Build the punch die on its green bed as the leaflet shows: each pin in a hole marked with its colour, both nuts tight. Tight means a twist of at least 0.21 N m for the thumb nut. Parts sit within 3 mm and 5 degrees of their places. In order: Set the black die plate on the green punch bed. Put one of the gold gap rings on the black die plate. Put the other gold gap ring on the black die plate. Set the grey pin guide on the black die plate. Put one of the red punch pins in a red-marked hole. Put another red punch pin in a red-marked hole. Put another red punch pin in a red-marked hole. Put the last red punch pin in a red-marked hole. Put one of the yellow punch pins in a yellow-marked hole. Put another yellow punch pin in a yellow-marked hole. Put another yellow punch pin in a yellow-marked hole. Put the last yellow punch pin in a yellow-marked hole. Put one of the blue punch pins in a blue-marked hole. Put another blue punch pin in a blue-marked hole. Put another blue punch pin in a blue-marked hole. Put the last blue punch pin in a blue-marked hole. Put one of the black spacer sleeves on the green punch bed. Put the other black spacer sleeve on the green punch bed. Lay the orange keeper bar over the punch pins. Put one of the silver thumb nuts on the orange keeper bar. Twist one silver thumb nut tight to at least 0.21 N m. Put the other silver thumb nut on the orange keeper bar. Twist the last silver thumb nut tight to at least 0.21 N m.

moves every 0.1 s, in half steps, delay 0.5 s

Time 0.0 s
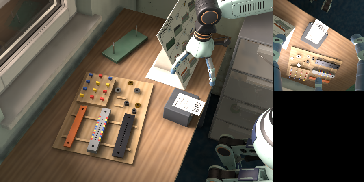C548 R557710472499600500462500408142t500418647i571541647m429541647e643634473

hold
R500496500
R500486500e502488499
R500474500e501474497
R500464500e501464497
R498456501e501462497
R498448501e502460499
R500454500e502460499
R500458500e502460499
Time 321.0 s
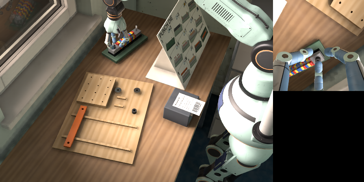C548 R481749546499600500402499520029t500478646i520512646m480511646e545640510

R532524390499508498500
R532528392500508500500
R532534394498508501500
R531540402497506499500
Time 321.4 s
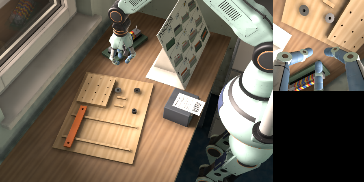C548 R488750521500600501403500526029t500478646i520512646m480511646e548629498

R525548416499506498500
R519548435
R513546457498502501500
R506538478498502501500
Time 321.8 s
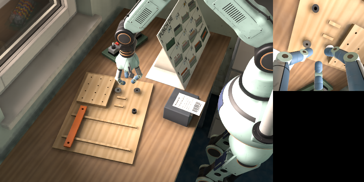C548 R496756497500600501405500532029t500478646i520512646m480511646e547625486

R501520493
R500506500
hold
hold
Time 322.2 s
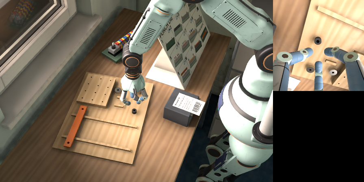C548 R501765478501600501407500536029t500478646i520512646m480511646e544628477

R500510500
R498520501
R498522501
R498518501
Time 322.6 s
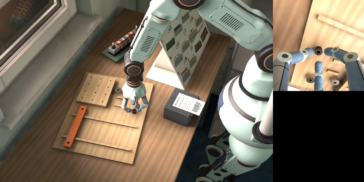C548 R502771475500600500407500537029t500478646i520512646m480511646e541631475

R500514500
R503512501
hold
R500502500
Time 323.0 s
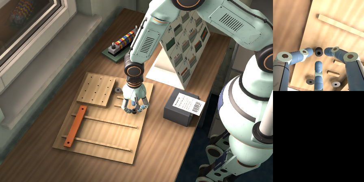C548 R502773475500600500407500537029t500478646i520512646m480511646e540632476

hold
hold
Rt500504500i496497500m504498500
hold
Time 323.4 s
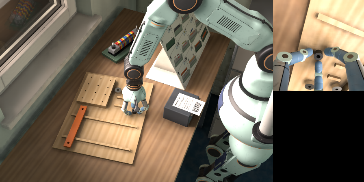C548 R502776476500600500407500537029t500478646i520512646m480511646e538635476

Rt500504500
Rt500504500i496498500m504498500
Rt500504500i496498500m504498500
Rt500504500i496498500m504498500
Rt500499500i499500500m500499500
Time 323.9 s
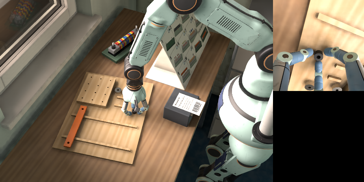C548 R502776476500600500407500537026t500479646i518511647m482511646e538635476

Rt500503498i495497497m505497497
Rt500507496i490494494m509494494
Rt500510495i488493493m512493493
hold
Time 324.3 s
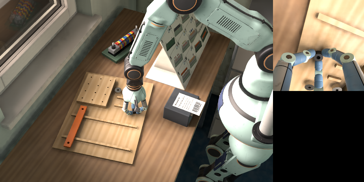C548 R502776476500600500407500537017t500484647i514508647m486509647e538635476

Rt500509496
hold
R496490502
R493474504500502500500
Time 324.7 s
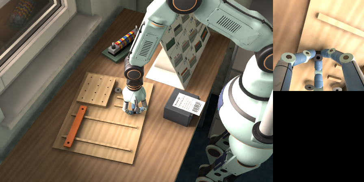C548 R502776476500600500407500537015t500484646i513507646m487508646e538635476

R483458518500504500500
R470448541500508500500
R460446569500514500500
R463452592500518500500
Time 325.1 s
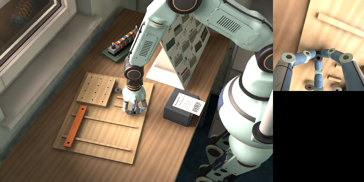C548 R502776476500600500407500537014t500485646i513507646m487508646e538635476

R468456608500520500500
R476462615500522500500
R483470616502522499500
R487474619502524499500
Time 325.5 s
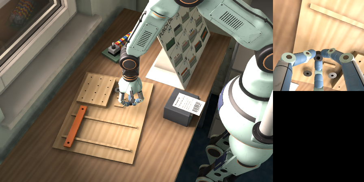C548 R497767482500600500409500541014t500485646i513507646m487508646e541631478

R489478619502526499500
R491482623500526500500
R496484623501526502500
R499486621503526501500
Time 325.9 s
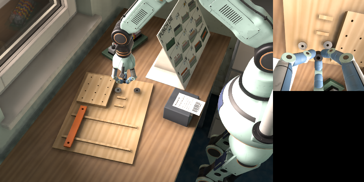C548 R491757506500600499416500555014t500485646i513507646m487508646e545629490

R501488620502526499500
R505492622502526499500
R508494625503526501500
R511496621501524502500
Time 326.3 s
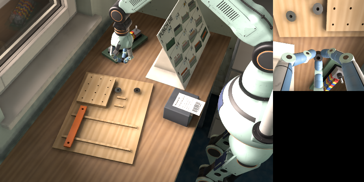C548 R488753532500600499428501570014t500485646i513507646m487508646e547632503

R514498619500522500500
R522502620502520499500
R530506611503518501500i489496494
R538510591501516502500
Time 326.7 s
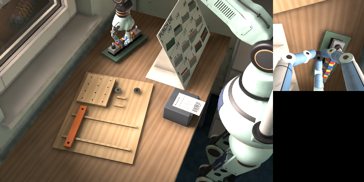C548 R489750555501600500441501581014t500485645i513507646m487508646e548640515

R540514562500512500500
R539516531502508499500
R530512509
R513504500
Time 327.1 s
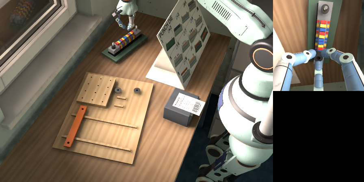C548 R493750585501600499458501591014t500485645i513507646m487508646e551653529

hold
R500500500
hold
hold
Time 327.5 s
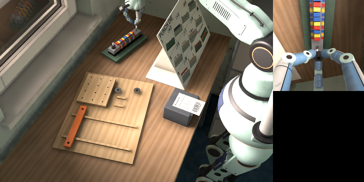C548 R501753596500600499465501594014t500485645i513507645m486508646e555660536

R498502501
R496504502
R498508501
R500512500
R500512500
R500510500
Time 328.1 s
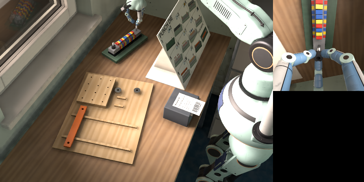C548 R502753596500600500465500594014t500485645i513507645m486508646e556658536

R500510500
R500512500
R500512500
R500514500
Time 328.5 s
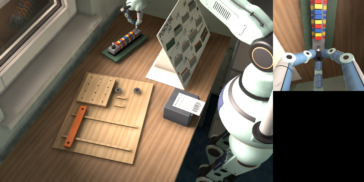C548 R502755596501600500465500594014t500485645i513507645m486508646e556660537

R500512500
R500512500
R500510500
R500510500
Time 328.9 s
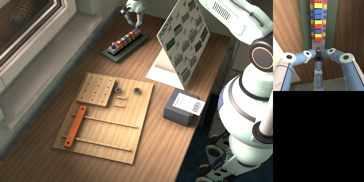C548 R502757596501600500465500594014t500485645i512507645m486507646e555661537

R500512500i490495496m513494494
R500500500
R500498500
hold
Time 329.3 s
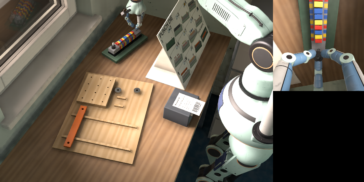C548 R502760596501600500465500594014t500485645i512507645m486508646e555663537

hold
hold
hold
hold
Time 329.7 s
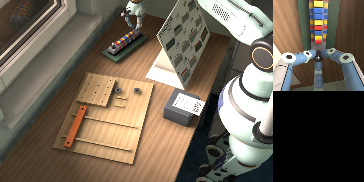C548 R502760596500600500465500594014t500485645i513507646m486508646e555663537

R501502502
R502504504501500502500
R500502504t499507497i489495494m513493493
R496500502
R496500500
R495500498
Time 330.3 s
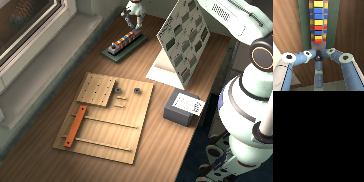C548 R502760596500600500465500594014t500486645i513507646m486508646e555663537

R495500496
R497500495
R500500496
R503500496
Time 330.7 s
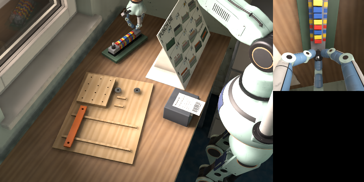C548 R502761597500600500465500594014t500485646i513507646m487508646e555663538

R504500498
R503500501
R502500504
R500498504
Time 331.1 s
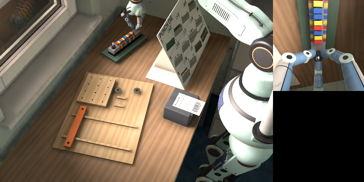C548 R502761596500600501465499594014t500485646i512507646m486508646e555663537

R498498501
R497500499
Rt499506497i491498496m511494494
R499500498t499506497
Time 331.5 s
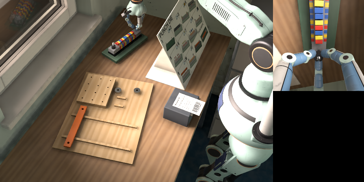C548 R502761596500600501465499594014t500485646i513507646m487508646e555662537

Rt499506497m512494494
Rt499507497
Rt499507497i490496495m512494493
R500504500t499507497
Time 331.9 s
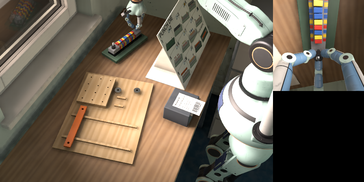C548 R502761596500600500465499594014t500485646i513507646m487508646e555663538

R498510501t499507497m513493493
R498512501t499507497i489496495
R500512500t499508497
R500514500
R500514500
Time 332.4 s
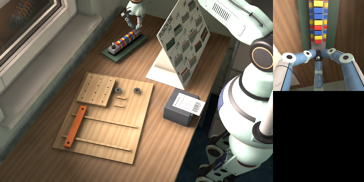C548 R502761596500600500465499594014t500485646i513507646m486508646e555663537

R500510500
hold
hold
Rt499506497i492497496m510495495
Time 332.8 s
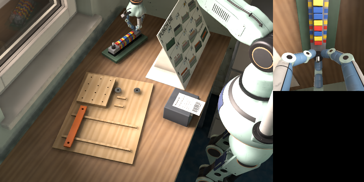C548 R502763596500600500465500594014t500485646i512507646m486508646e555664538

Rt500502499i497499499m504498498
Rt500499500i501500500m499500500
Rt500497500i503502500m498501500
Rt500495500i504503500m496502500
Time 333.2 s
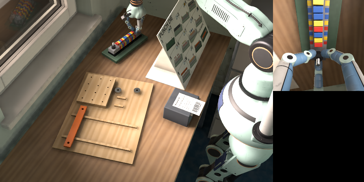C548 R502765596500600500465499594015t500485646i513508646m486508646e555665538

Rt500493500i506504500m495503500
Rt500493500i506504500m494504500
Rt500494501i506503501
R498496501m499500501
R498476501t500500501
R498450496t500502500i501500500m502499500
R491434475497482499500i499499500
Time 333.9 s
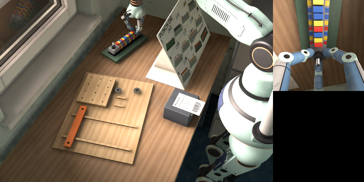C548 R502765596500600500465499594025t500479646i517510646m482511646e555665538

R479430448497462499500i498499500
R465444419500444500500
R457462396500430500500
R454478386499418498500
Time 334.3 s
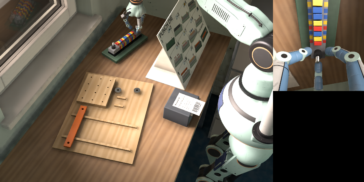C548 R502761596500600501465499594033t500475647i522513647m479512647e555664538

R452486385499412498500
R454492389498410501500
R456496394498410501500
R457500396498410501500
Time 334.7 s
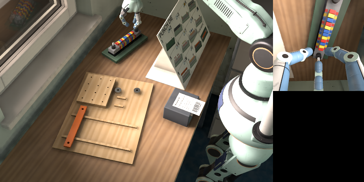C548 R497749583500600500437499578030t500477647i520512647m480511646e554651531

R457502398497410499500
R458502402497410499500
R458504402498408501500
R460506401498406501500
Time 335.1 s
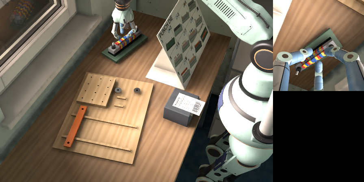C548 R487746558500600500403500523030t500477647i520511647m481512646e549641518

R461506403500408500500
R460508405498408501500
R460510405498408501500
R460514405498410501500
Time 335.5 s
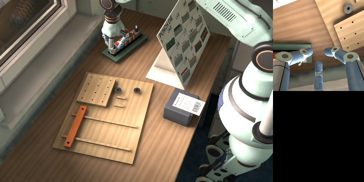C548 R478746536500600500410500456030t500477647i520511647m481512646e545638507

R458516400498408501500
R457516398498406501500
R458520397498408501500
R457524396499410503500
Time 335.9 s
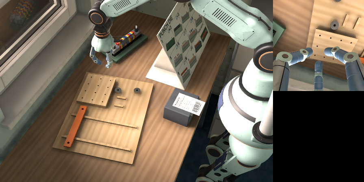C548 R469748515500600500459500409030t500477647i520511647m481512646e540639496

R455528390499408503500
R456534392498414501500
R457540396500420500500
R462544409498432501500
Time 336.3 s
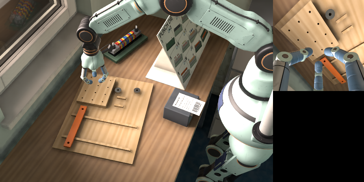C548 R460751494500600500527500404030t500477647i520511647m481512646e534644485

R467548422498444501500
R478548451499462503500
R488544474499474503500
R496526488498486501500
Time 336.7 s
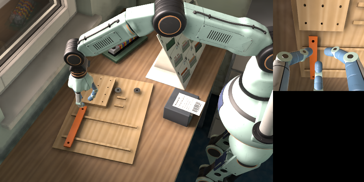C548 R451758470501600500581499441030t500477647i520511647m481512646e529655473

R499508498
hold
hold
Rt500495500i504502500m496502500
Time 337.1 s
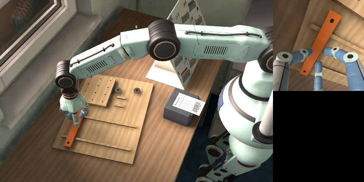C548 R445768456500600500597500475030t500477647i520511647m481512646e525671464

Rt500489500i510506500m490505500
Ri509505500
Rm493504500
hold
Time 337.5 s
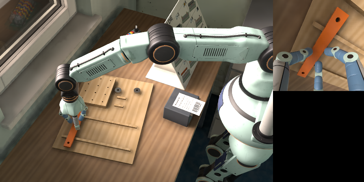C548 R445770455500600500598500479030t500477647i520511647m481512646e524675463

hold
hold
hold
R502510495502498499500
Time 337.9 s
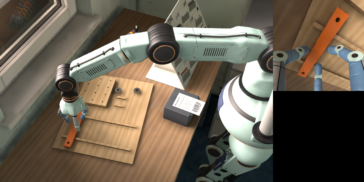C548 R445770455500600500598500478046t500468647i527515647m474515646e524675463

R502520492503498496500
R502522495
R502518499
R501514502
R500510500
R500506500
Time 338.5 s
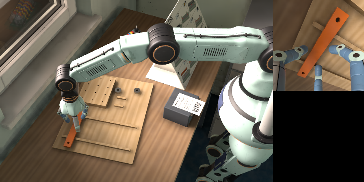C548 R445771455500600500598500479052t500466647i529517647m470517646e524675463

hold
hold
hold
Rt500505500i495497500m504498500
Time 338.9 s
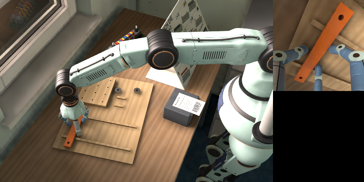C548 R445775454502600501598498479052t500466647i529517647m470517646e524680462

hold
Rt500505500m504498500
Rt500505500i495497500m504498500
Rt500505500i495497500m504498500
Rt500505500i495497500m504497500
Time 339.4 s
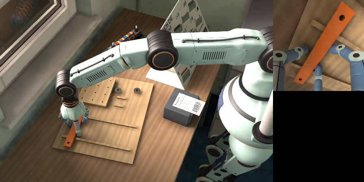C548 R445775454502600501598498479052t500466647i529517647m470517646e524681462

Rt500500499i494496499m499500500
Ri494495499
Ri494495499
Rt500504499i497496498m503497499
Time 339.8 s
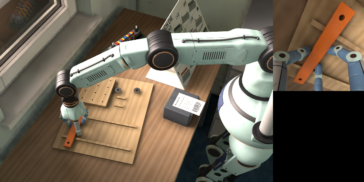C548 R445775454502600501598498479040t500473647i524514647m475515646e524681462

Rt500511497i491493495m511493496
Rt500516494i484489491m518490492
Rt500517493i483488490m517489492
Rt500518493i486487491m511489494
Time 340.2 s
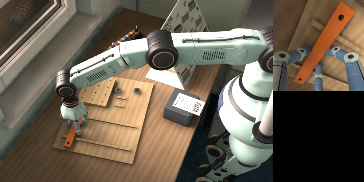C548 R445775454502600501598498479038t500472647i520513647m475515647e524680462

Ri492487494m505490497
Rt500517494i494487495m503489497
Rt500517493i495486495
Ri495485494m503488496
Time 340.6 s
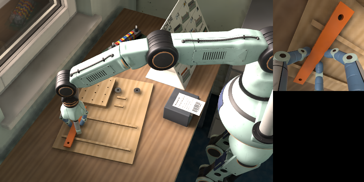C548 R445776454502600501598498479027t500474646i514512645m484513644e524681462

R500498500
R500494500i496485495m503488497
R500492500
R500482500502502499500i489490492m510492494
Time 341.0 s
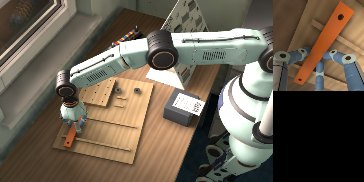C548 R445775454502600501598498479025t500473647i511512644m486512644e524680462

R501468502502508499500
R502456508500516500500
R506448520500526500500i492489494m506492496
R509448529500534500500i495488496m504492497
